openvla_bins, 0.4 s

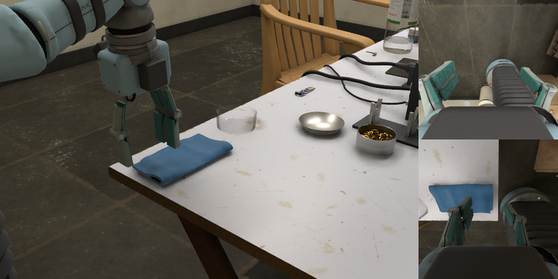R -90 6 737, 6 86 50, -71 39 -58, 65. L -355 -418 1138, -1 89 45, 74 31 -60, 120. Camera 395, 0 -89 -45

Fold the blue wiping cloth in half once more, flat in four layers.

130 135 133 128 126 127 84 128 128 128 128 128 128 255
